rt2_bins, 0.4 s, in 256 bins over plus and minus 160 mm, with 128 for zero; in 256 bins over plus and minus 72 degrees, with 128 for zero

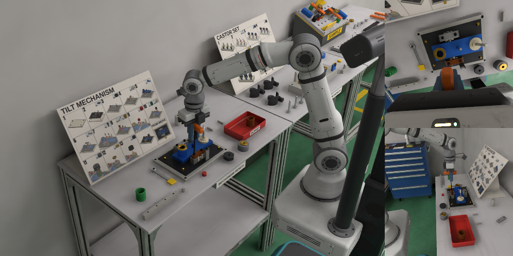R 489 232 141, 1 0 -100, -22 -98 0, 17. Camera -320 1263 1081, 51 -64 -57, -78 -62 0

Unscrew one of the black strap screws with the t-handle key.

0 128 129 127 128 128 175 255
